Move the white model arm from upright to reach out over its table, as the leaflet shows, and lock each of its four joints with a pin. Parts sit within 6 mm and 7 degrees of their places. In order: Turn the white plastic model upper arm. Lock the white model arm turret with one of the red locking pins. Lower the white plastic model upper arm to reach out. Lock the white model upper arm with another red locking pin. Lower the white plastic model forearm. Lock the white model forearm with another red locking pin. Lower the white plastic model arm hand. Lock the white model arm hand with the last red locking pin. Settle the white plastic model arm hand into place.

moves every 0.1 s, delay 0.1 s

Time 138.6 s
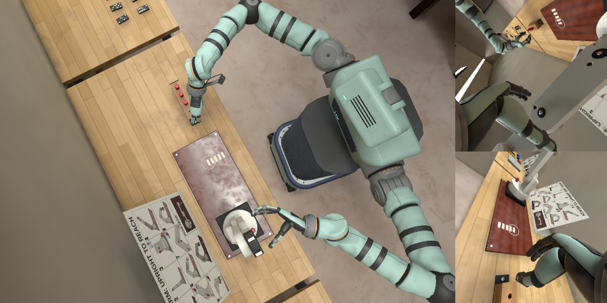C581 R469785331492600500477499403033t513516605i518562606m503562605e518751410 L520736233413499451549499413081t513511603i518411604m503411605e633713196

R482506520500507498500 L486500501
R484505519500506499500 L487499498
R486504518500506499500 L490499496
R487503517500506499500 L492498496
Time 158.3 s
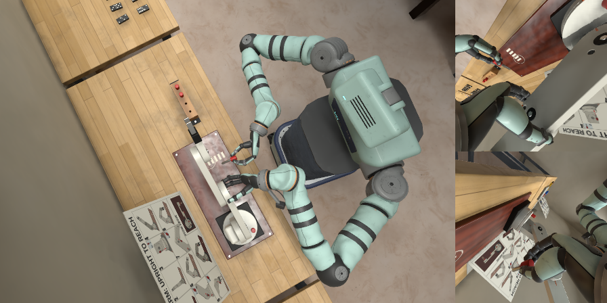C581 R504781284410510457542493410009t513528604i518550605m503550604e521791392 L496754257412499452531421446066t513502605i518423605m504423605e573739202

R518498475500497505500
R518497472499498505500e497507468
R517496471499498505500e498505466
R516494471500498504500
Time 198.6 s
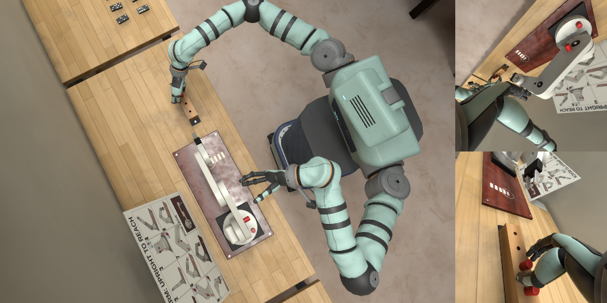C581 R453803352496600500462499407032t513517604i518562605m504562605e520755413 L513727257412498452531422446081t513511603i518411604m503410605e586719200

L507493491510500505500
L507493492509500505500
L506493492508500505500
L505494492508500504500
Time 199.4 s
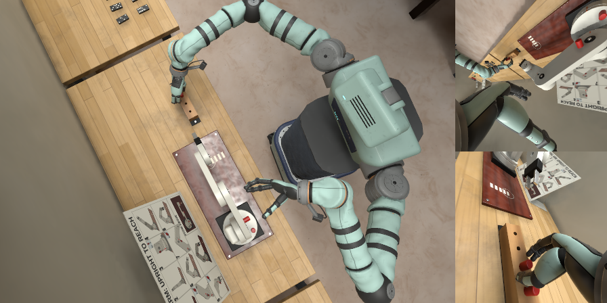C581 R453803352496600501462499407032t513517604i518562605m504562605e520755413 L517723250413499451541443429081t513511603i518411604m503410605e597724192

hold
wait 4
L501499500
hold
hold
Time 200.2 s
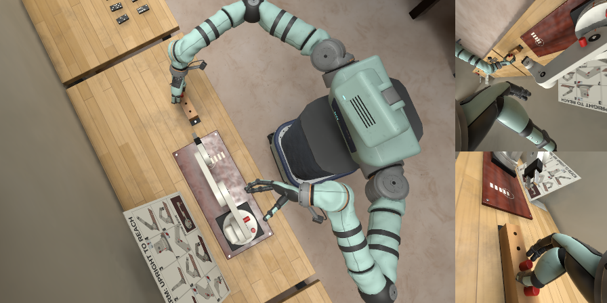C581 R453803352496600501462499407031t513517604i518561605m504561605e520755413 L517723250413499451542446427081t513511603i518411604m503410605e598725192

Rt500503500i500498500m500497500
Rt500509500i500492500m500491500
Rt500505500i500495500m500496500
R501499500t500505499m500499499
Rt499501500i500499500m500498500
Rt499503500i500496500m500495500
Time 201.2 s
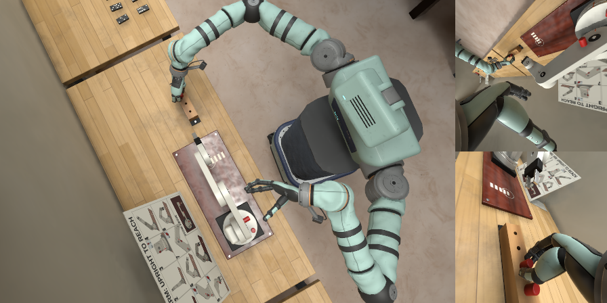C581 R453803352496600501462499407013t513526604i518552605m504552605e520756413 L517723250413498451542446427081t513511603i518411604m503410605e598725192

Rt501508497i499496498m500498498
Rt501509497m500498499
Ri500496499m500498500
hold
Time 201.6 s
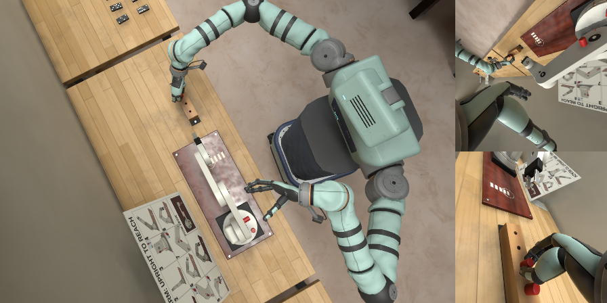C581 R453803352496600501462499407011t513527603i517551604m504550604e520756413 L517723250413498451542446427081t513511603i518411604m503410605e598725192

hold
Rt501508498i500495499m500499500
hold
Rt501509498
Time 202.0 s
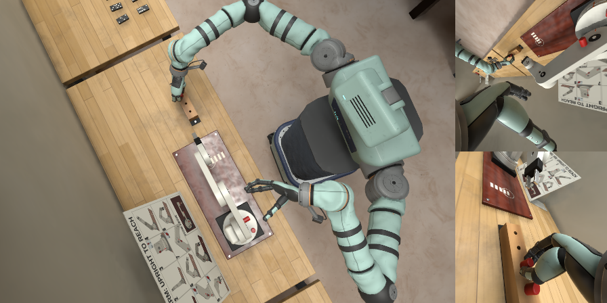C581 R453803352496600501462499407010t513527604i518550605m504549604e520756413 L517723250413498451542446427081t513511603i518411604m503410605e598725192

Rm500498500
Ri499495498
hold
Rm500499499
Rt501510497
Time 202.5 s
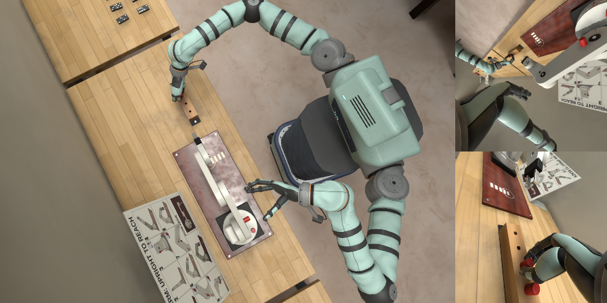C581 R453803352496600501462499407009t513527604i518550605m503548604e520756413 L517723250413498451542446427081t513511603i518411604m503410605e598725192

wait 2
R501497499
R501495500
R501494500
R502492500
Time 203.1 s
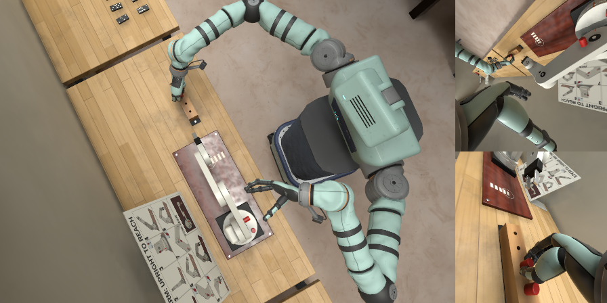C581 R453802352496600501462499407009t512528604i518551605m503548604e520755413 L517723250413499451542446427081t513511603i518411604m503410605e598725192

R502491500
R502491500
R502490500
R501489500
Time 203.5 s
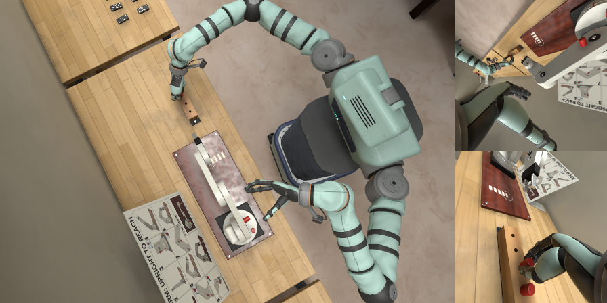C581 R453798352496600501462499407009t512528604i518551605m503549604e521754414 L517723250413498451542446427081t513511603i518411604m503410605e598725192

R501489500
R502489500
R501489500
R500490500
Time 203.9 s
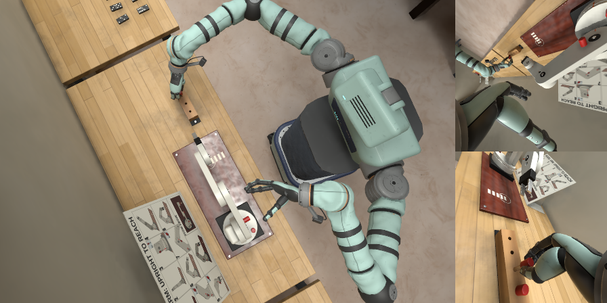C581 R453795352496600501462499407009t512528604i518551605m503549604e520752414 L517723250413498451542446427081t513511603i518411604m503410605e598725192

R501490500
R502490500
R502490500
R502491500
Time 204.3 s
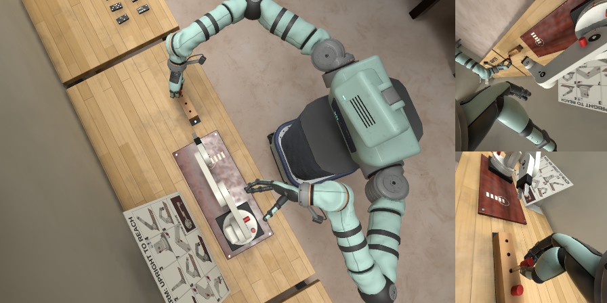C581 R453791352496600500462499407009t512528604i518551605m503549604e520750413 L517723250413499451542446427081t513511603i518411604m503410605e598725192

R502494500
hold
hold
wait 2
R504497498500499502500
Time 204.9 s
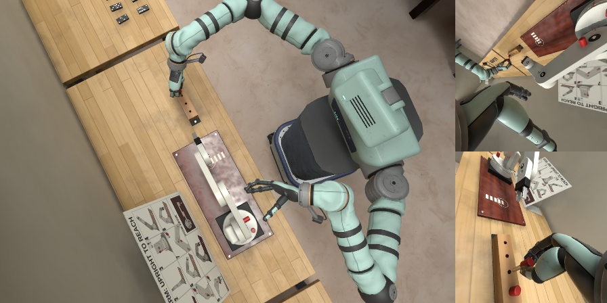C581 R453789352496600501462499407009t512528604i518551605m503549604e520750414 L517723250413499451542446427081t513511603i518411604m503410605e598725192

R507496497499498504500
R509496496499498505500
R510496496500498506500
R510495496500497507500
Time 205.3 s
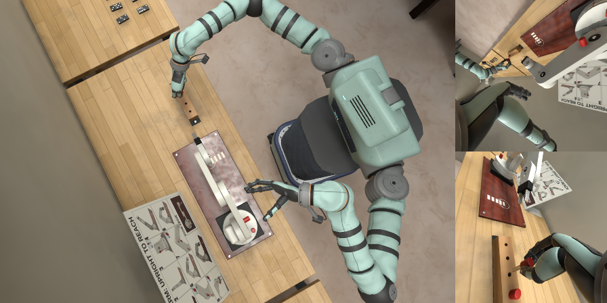C581 R455789351490600500465496406009t512528604i518551605m503549604e523749417 L517723250413498451542446427081t513511603i518411604m503410605e598725192

R512496494499496508500
R514495493499496509500
R515495493499496509500
R515494493499496509500e508494508
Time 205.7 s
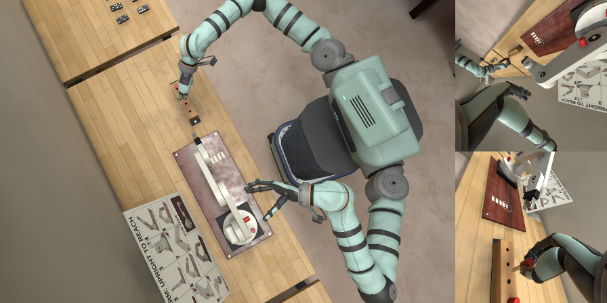C581 R460787348477597498471491405009t512528604i518551605m503549604e527748421 L517723250413499451542446427081t513511603i518411604m503410605e598725192

R515494493499495510500
R515494492499495511500
R515495491499495511500
R515494490499495511500
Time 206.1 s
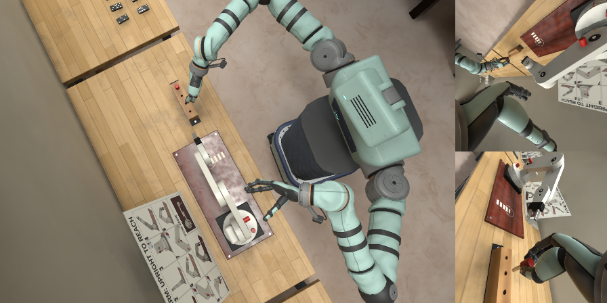C581 R465785344462592495479486403009t512528604i518551605m503549604e531745425 L517723250413498451542446427081t513511603i518411604m503410605e598725192

R516493489499494512500t501508498i500493498
R516494488499494512500
R516495486499494513500
R517495485499494513500
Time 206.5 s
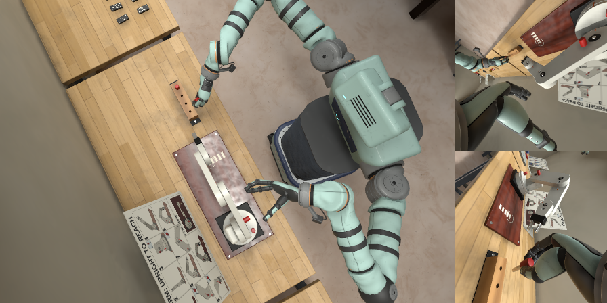C581 R471783339446583490491482402009t512528604i518551605m503549604e534744428 L517723250413498451542446427081t513511603i518411604m503410605e598725192

R517493485498494513500
R516493485498494513500
R514492485499494514500
R513491484499494515500
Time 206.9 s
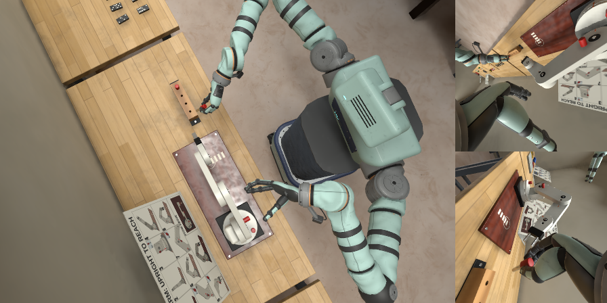C581 R477779332431570483504480402009t512528604i518551605m503549604e535746428 L517723250413498451542446427081t513511603i518411604m503410605e598725192

R513491485499493515500
R513491486499493516500
R513491486498493516500
R514492485498493516500
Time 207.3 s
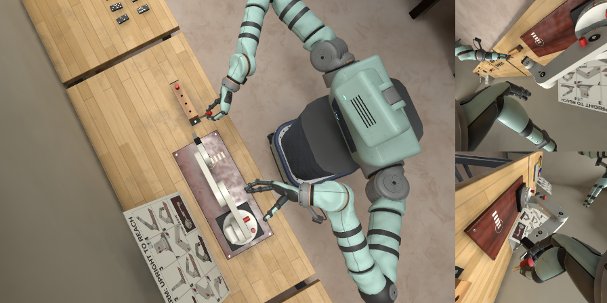C581 R481775324418552474519481404009t512528604i518551605m503549604e533751428 L517723250413499451542446427081t513511603i518411604m503410605e598725192

R515492485499493516500
R514492485499494515500
R514492484499494514500
R514491483499494513500
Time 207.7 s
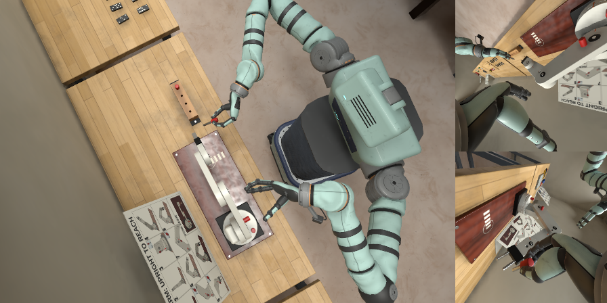C581 R487770316412529463534486407009t512528604i518551605m503549604e531760425 L517723250413499451542446427081t513511603i518411604m503410605e598725192

R513491482499494513500
R514491481499495512500
R514491480499496510500
R514491479499496508500
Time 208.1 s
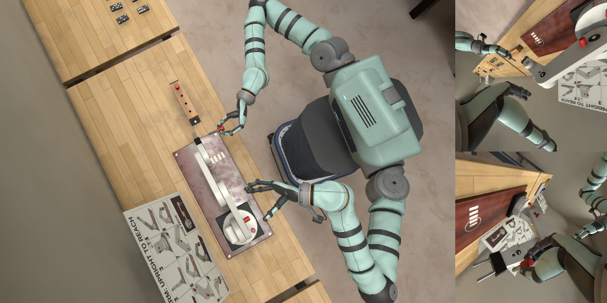C581 R492766308411514457542491410009t512528604i518551605m503549604e527768419 L517723250413499451542446427081t513511603i518411604m503410605e598725192

R515491479499496507500
R515490477499497507500
R515490474500497506500
R515488472500497506500
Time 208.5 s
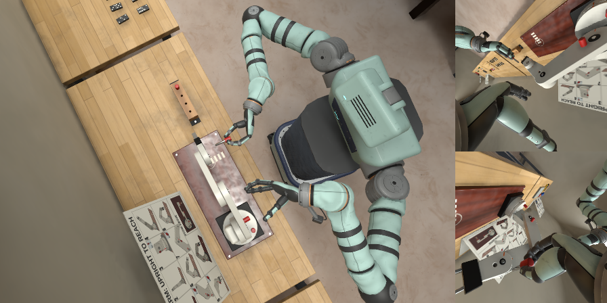C581 R498762298412503453547495412009t512528604i518551605m503549604e520773408 L517723250413499451542446427081t513511603i518411604m503410605e598725192

R515487472499498505500
R515487473499498503500
R514488474500498502500
R511489476e489496468
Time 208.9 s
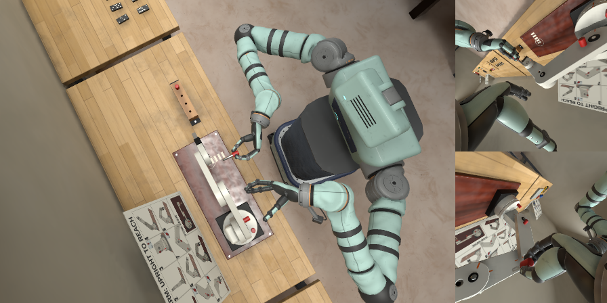C581 R504757285414497450550498414009t512528604i518551605m503549604e514775392 L517723250413499451542446427081t513511603i518411604m503410605e598725192

R508490478500500501500
R506492480
R505493481t502508498m500498500
R504495483
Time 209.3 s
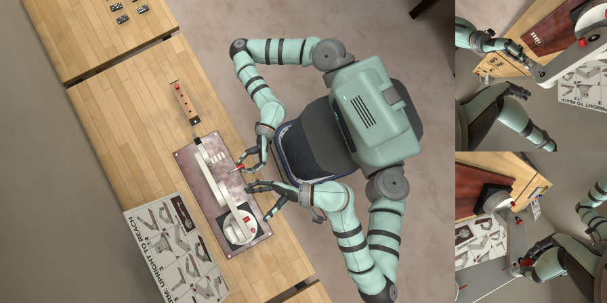C581 R507754275414497450550499414009t512528604i518551605m503549604e511774380 L517723250413499451542446427081t513511603i518411604m503410605e598725192

R503495486
R502496493t502507498i499494498
Rt502506498i499495498m500499499
Rt501505499i499496499
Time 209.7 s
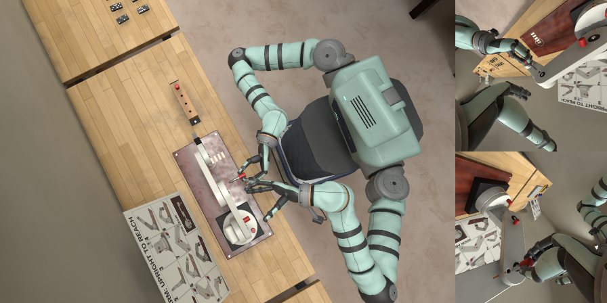C581 R508752269414497450550499414009t513528604i518551605m503548605e510774375 L517723250413499451542446427081t513511603i518411604m503410605e598725192

Rt501504499
Rt500506499i500494499
Rt500506498
R500499501i500495498
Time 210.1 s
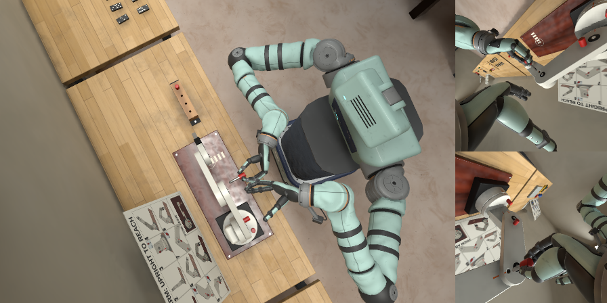C581 R508753269414497449551499414009t513527604i518551605m503548604e510774375 L517723250413499451542446427081t513511603i518411604m503410605e598725192

R500499502t500504499i499496499m500500501
Rt500503499i499497499m500501500
Rt501504499
Rt501503499
